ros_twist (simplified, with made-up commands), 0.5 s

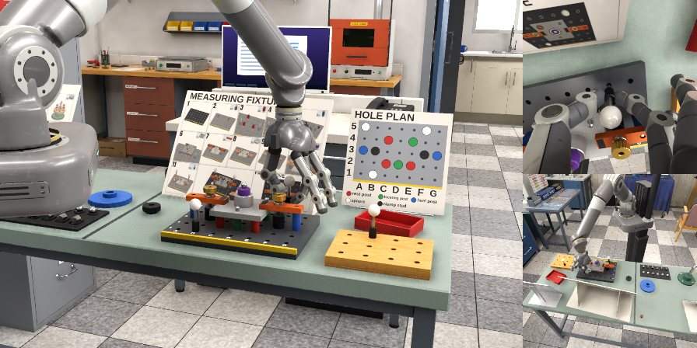R 562 341 49, 2 -2 -100, 70 -71 3, 10, tips 0 -18 175, 30 95 177, 0 15 178, -30 100 175. Base. Camera 237 -870 440, 20 94 -26, 98 -21 1

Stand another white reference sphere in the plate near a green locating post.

twist: {linear: {x: 0.000, y: 0.001, z: -0.015}, angular: {x: 0.00, y: -0.03, z: 0.00}}
gripper: {position: 0.000}
thumb: {thumb_x: 0.000, thumb_y: 0.000, thumb_z: 0.000}
index: {index_x: 0.000, index_y: 0.000, index_z: 0.000}
middle: {middle_x: 0.000, middle_y: 0.000, middle_z: 0.000}
ring: {ring_x: 0.000, ring_y: 0.000, ring_z: 0.000}
cmd_vel: {linear: {x: 0.000, y: 0.000}, angular: {z: 0.000}}
